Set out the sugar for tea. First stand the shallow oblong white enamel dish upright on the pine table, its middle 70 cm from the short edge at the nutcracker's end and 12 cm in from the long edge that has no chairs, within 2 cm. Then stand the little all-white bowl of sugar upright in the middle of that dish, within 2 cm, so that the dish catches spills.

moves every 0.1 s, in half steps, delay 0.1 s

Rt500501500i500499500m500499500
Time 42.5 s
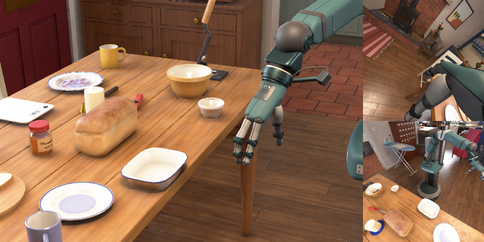C523 R539639531501600499429500429096t515488623i521606624m504606625e618578617

R495504510498504501500t500511501i500488501m500488500
R487510528492508503500t500512501i500486501
R478518550487516506500t500514501i500487500m500488500
R470524567482522509500t500512500i500488500m500488500
R464530578480526510500t500512500i500488500m500488500
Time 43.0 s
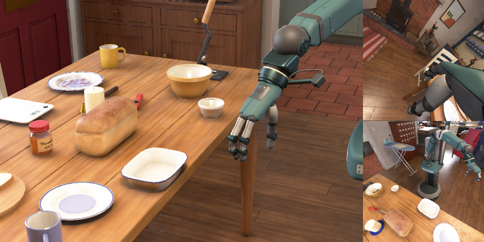C523 R535641537498600493424494435073t515503625i521589625m504592625e619576621

R462532582479526511500t500512500i500488500m500488500
R462532584479526511500t500511500i500488500m500488500
R462532584479526511500t500510500i500495500m500488500
R460534585479526511500t500508500i500495500m500495500
R460534585480526513500t500503500m500496500
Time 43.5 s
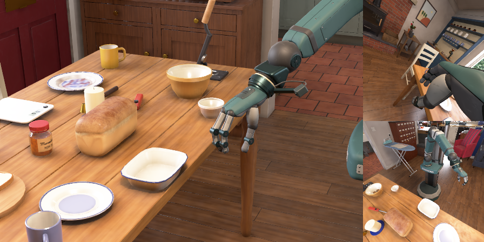C523 R525649556484596476413475457038t515520625i521573625m504573625e624572630

R460534585480526513500t500499500i500499500m500499500
R460534585480526513500t500506499i500495499m500496499
R460536585479526516500t500501500i500499500m500499500
R459536588479526516500t500507499i500496500m500498500
R459536588479526516500t500499500i500502500m500501500
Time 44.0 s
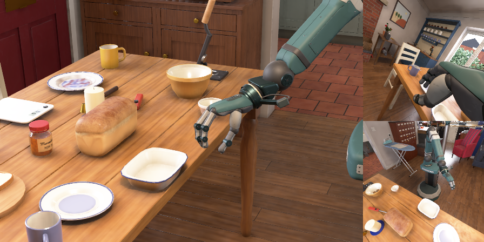C523 R515658577466587464410459484030t515524624i521569625m504570625e622572634

R459536588480524517500m500501500
R459536588480524517500i500502500
R459538588480524517500
R459538588481522519500
R462538584481522519500
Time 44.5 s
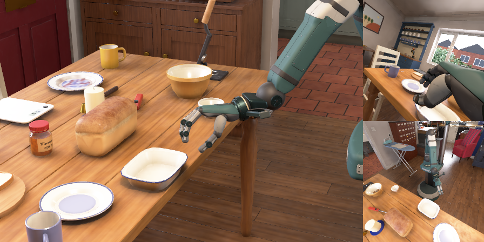C523 R504667598446573458417446512032t515524624i521570625m504570625e611576635

R467530571485518517500
R474524555490514514500
R483514537492508510500
R490508525496506505500
R496504512
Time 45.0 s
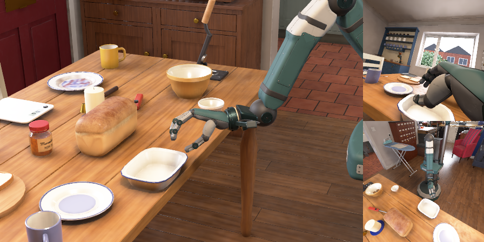C523 R496672612433561458426439528032t515524624i521570625m504570625e597583637

R499502506
R499500503498500501500
hold
hold
R500504500
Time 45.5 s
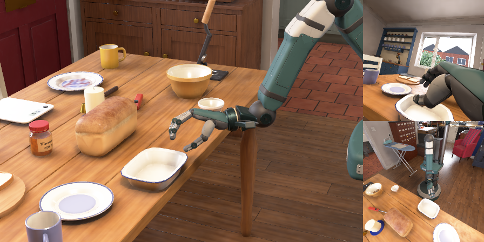C523 R496673613432561458427438529032t515524624i521570625m504570625e596584637

R504524502
R507548503500500500500
R504572507
R499584510500502500500
R485578514
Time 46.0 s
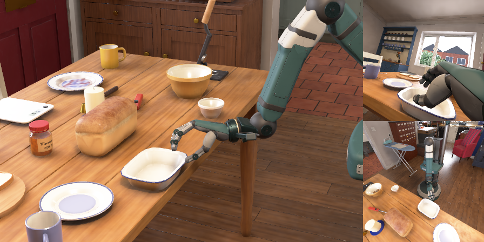C523 R497683614432561459427438529032t515524624i521570625m504570625e590589636

R474560515500504500500
R474540512
R480528510500502500500
R489514505
R497506502
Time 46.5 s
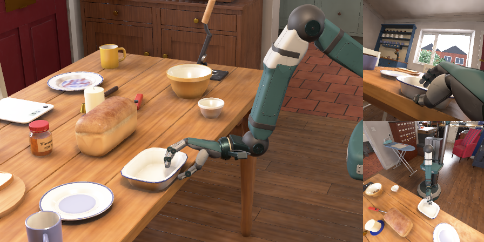C523 R492696617431561460428438531032t515524624i521570625m504570625e579600636

hold
hold
Rt500505500i500496500m500495500
hold
Ri500496500m500495500
Rt500504500i500496500m500495500
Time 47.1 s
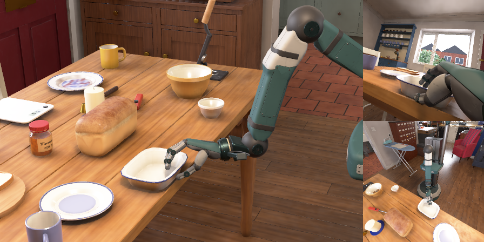C523 R491696617431561460428438531024t515528624i521567625m504566625e578601636

Ri500496500m500495500
Rt500503500i500496500m500495500
Rt500503500i500495500m500495500
Rt500504500i500495500m500495500
Rt500504500i500495500m500495500
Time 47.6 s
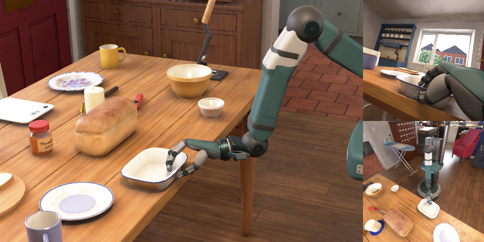C523 R491696617431561460428438531012t515532624i521560625m504559625e578601636

Rt500504500i500495500m500495500
Rt500499500i500495500m500495500
Ri500495500m500496500
Rt500502500i500498500m500500499
Rt501513497i499494497m500497498
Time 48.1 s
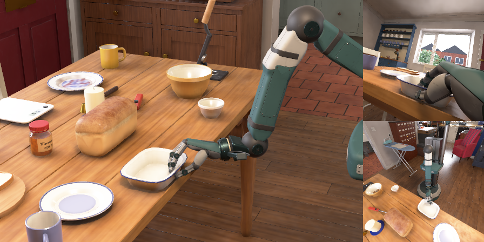C523 R491696617431561460428438531004t515533624i521553626m504551625e578601636

R500496500t502526490i499486493m500493496
R501478502t505537481i498477487m501488494
R502458506t505537479i498475485m501489493
R506444527500504500500i497474485m500489493
R511446555500510500500t503535480m499488493
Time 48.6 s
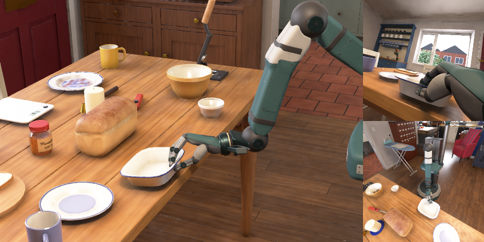C523 R492691618431561461428439531000t517540623i521553625m506550624e581598637

R518462579501514502500i498473485
R522484593501518502500
R522498600501520502500
R521500603500520500500
R523500602500520500500
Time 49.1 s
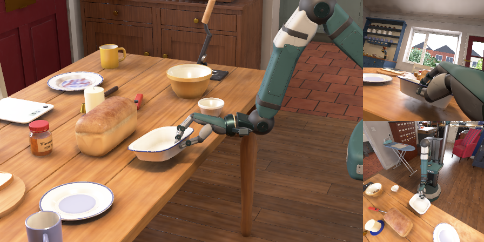C523 R496685639426561471433438541000t517540623i520554625m503549624e587591645

R524500604501520502500
R522500605501522502500t502534481i498472484
R522498605500522500500
R524498604500522500500
R523500602501520502500
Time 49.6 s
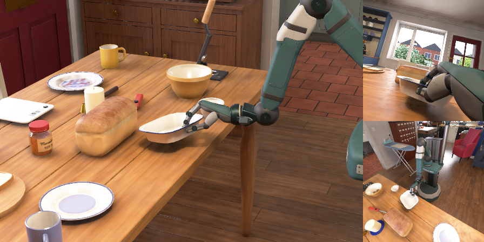C523 R501685665422561484441439553000t517541623i521554625m503549624e589589655

R522504597501520502500
R519508588503518501500
R514516562502512499500t501533482m502488493
R508524535500508500500
R504518514
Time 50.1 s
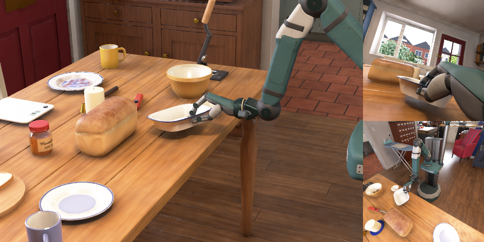C523 R505688686421561495449439561000t517541623i521554625m504549624e590591664

hold
hold
R501498502
hold
hold
R503510501
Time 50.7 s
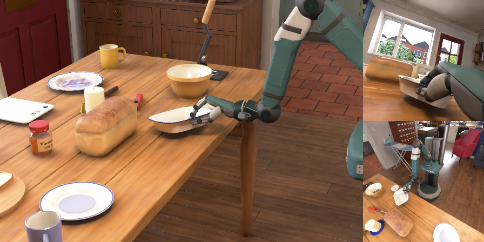C523 R506689687421561496450439561000t518541623i521553625m506549624e589592665

R503520501t499533482m499488492
R501526502
R501524502
R501520502
R500516500
